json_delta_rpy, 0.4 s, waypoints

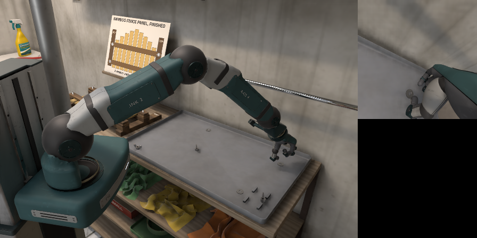R 645 409 29, 0 -1 -100, 83 56 0, 19, tips 17 23 106, 17 70 107, 6 44 73. Base. Camera 423 -521 650, -16 87 -46, 98 18 0

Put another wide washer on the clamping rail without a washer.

{"arm": {"position": {"x": 0.9, "y": 2.2, "z": -4.2}, "rotation": {"roll": 0.2, "pitch": -0.4, "yaw": -0.1}, "grip": 0.21, "thumb": {"thumb_x": 0.1, "thumb_y": -0.9, "thumb_z": 0.7}, "index": {"index_x": -0.2, "index_y": 1.7, "index_z": 0.6}, "middle": {"middle_x": 0.0, "middle_y": -0.3, "middle_z": 0.0}}}
